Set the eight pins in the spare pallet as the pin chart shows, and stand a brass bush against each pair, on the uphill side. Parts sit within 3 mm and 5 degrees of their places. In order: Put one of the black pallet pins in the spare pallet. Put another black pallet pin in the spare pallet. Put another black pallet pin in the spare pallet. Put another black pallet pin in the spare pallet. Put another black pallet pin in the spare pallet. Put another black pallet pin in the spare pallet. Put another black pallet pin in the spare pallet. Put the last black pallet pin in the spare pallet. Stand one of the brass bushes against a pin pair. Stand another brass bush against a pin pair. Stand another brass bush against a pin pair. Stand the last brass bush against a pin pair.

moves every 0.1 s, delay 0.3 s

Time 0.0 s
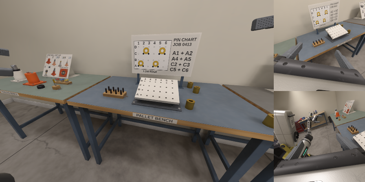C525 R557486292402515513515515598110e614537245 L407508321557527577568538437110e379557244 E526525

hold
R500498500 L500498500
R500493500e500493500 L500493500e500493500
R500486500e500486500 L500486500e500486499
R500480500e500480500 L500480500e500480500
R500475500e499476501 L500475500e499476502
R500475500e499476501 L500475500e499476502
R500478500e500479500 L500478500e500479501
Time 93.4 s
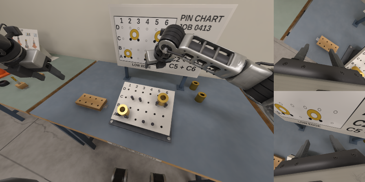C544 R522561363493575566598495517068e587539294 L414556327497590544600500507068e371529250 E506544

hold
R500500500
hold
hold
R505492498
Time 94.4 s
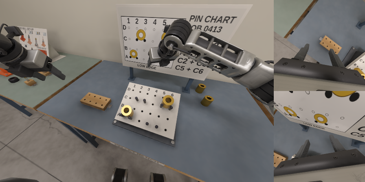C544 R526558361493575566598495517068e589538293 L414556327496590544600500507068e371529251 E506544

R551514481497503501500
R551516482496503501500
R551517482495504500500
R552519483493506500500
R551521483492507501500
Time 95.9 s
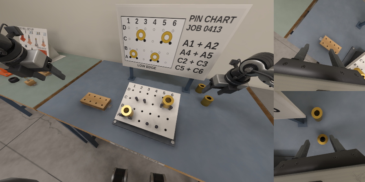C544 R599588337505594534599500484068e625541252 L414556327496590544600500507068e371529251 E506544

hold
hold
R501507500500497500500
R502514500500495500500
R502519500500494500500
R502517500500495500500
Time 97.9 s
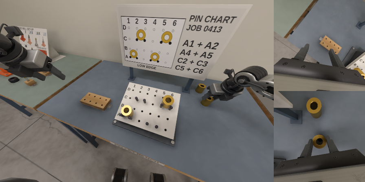C544 R601599336503594534600500491043e625544250 L414556327496590544600500507068e371529251 E506544

R499491500500499500500
R494481500501497499500
R486473499502495498500
R474466498502491497500
R464464497503487497500
R458464497504484496500
R455467496504483495500
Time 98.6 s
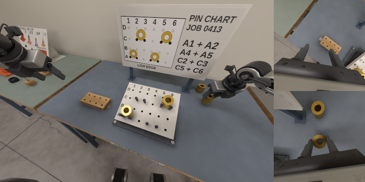C544 R598592336503594535600499495044e625542250 L414556327496590544600500507068e371529251 E506544

R454470496504483495500
R453471495504483496500
R452472494504483496500e488493524
R451474493504483495500e486491527
R450477493504483495500e484491528
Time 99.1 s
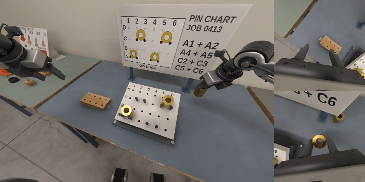C544 R577575334500591541597490523044e622540258 L414556327496590544600500507068e371529251 E506544

R449479491503483495500
R449481490504483496500
R448485488504484496500
R448487487504484496500
R447490486504484496500
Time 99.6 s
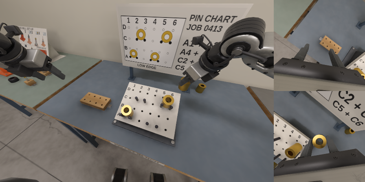C544 R550562330494589546584479551044e614536272 L414556327496590544600500507068e371529251 E506544

R448494484503485496500
R448498484503486496500
R450504486503486496500
R455510489503487497500
R470514495502491498500
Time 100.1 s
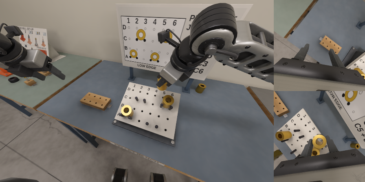C544 R522557323487586549564470571044e598532288 L414556327496590544600500507068e371529251 E506544

R486515500501495499500
R496510502501498500500
hold
hold
R500498499
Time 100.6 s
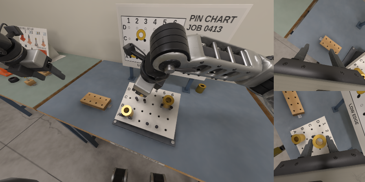C544 R503562319482585549547464580044e583533296 L414556327496590544600500507068e372529251 E506544

hold
hold
R501505501
R502511503
R503515504
R503515505
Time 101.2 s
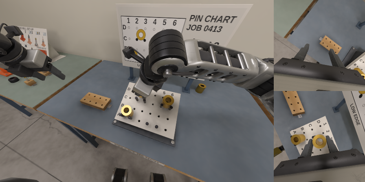C544 R503564319482585549547463580044e583534296 L414556327496590544600500507068e371529251 E506544

R502514504
R501510503
R501506501
R500502500
hold
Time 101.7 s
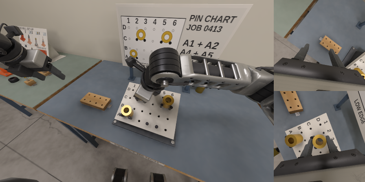C544 R504572322482585549547463580044e585538294 L414556327496590544600500507068e371529251 E506544

hold
hold
R500501500500500500513
hold
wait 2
R501495498
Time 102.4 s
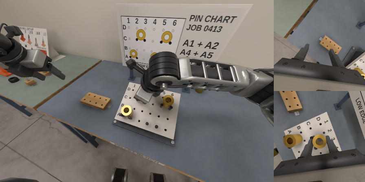C544 R504573322482585550547463580045e585539294 L414556327496590544600500507068e371529251 E506544

R502486495
R511479492500500501500
R527476490499501502500
R542479491499501503500
R550487494499501504500
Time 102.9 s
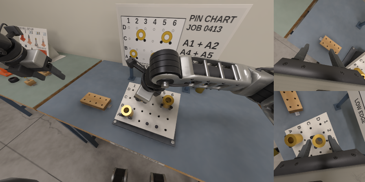C544 R505571321482585550547463580057e585538294 L414556327496590544600500507068e371529251 E506544

R554496497499500504500
R556501499499501504500e551503448
R556503500499501504500e545502443
R555505501499501504500e538499440
R554507503499501504500
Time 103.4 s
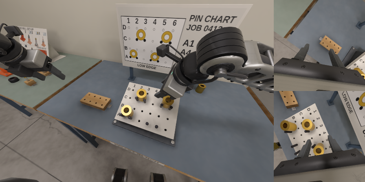C544 R526562317477584549550467580057e607536280 L414556327497590544600500507068e371529251 E506544

R555507504499501504500
R555508506499501504500
R554508508499501504500
R552509511499501505512
R551510515499501506500
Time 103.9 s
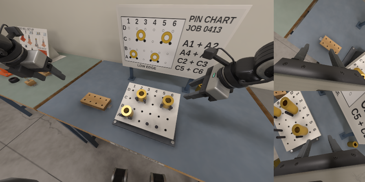C544 R555565318472583548554473580057e626536249 L414556327496590544600500507068e371529251 E506544

R550511520499501506500
R547512525498501507500
R541514531498501508500
R534515538498502508500
R525516544498502508500
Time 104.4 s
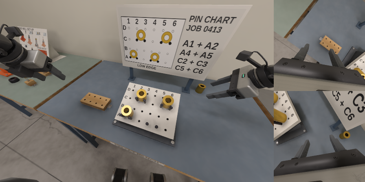C544 R583570325464581547558480579069e630534233 L414556327496590544600500507068e371529251 E506544

R517516549498502508500
R511518550499502508500e481515550
R507521548499502507500e476513550
R505522539499501506500e475510543
R502522524499501504500e481508529
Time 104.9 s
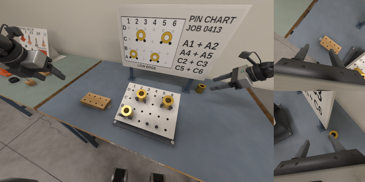C544 R600578346453576545562493578069e625542250 L414556327496590544600500507068e371529251 E506544

R501516512e489506514
R500508504
hold
hold
hold
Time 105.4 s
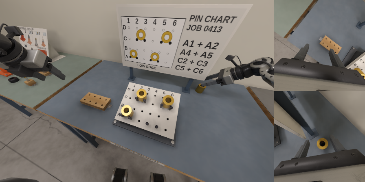C544 R603589363446572544564501577069e615547268 L414556327496590544600500507068e371529251 E506544

hold
R501506500498500498500
R502513501497500496500
R503517501496500495500
R503516500496500495500
R502510500497500496500
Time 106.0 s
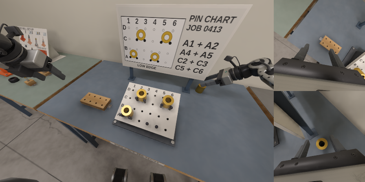C544 R603590363448573544564500577069e615547269 L414556327496590544600500507068e371529251 E506544

R500505500
hold
hold
R501500500500500500460
R500500500500500500460
